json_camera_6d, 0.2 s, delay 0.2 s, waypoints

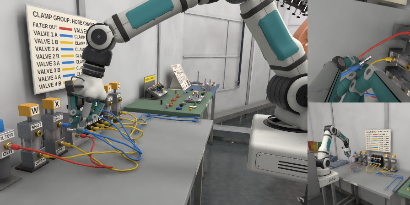R -211 67 655, -28 95 13, -38 -23 89, 13, tips 0 -13 148, -20 6 93, 8 12 149, -9 13 149, 12 4 124. Base. Camera 393, 1 -98 -22
{"arm": {"position": [-0.211, 0.067, 0.655], "rotation": [-0.880, -0.204, -0.429, -0.382, -0.232, 0.895], "gripper": 0.013, "thumb": [0.000, -0.013, 0.148], "index": [-0.020, 0.006, 0.093], "middle": [0.008, 0.012, 0.149], "ring": [-0.009, 0.013, 0.149], "little": [0.012, 0.004, 0.124]}, "base": [0.000, 0.000, 0.000]}

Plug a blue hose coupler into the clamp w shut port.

{"arm": {"position": [-0.220, 0.071, 0.662], "rotation": [-0.910, -0.207, -0.360, -0.308, -0.242, 0.920], "gripper": 0.000, "thumb": [0.000, -0.009, 0.146], "index": [-0.020, 0.007, 0.094], "middle": [0.007, 0.010, 0.147], "ring": [-0.009, 0.010, 0.148], "little": [0.012, 0.004, 0.124]}, "base": [0.000, 0.000, 0.000]}
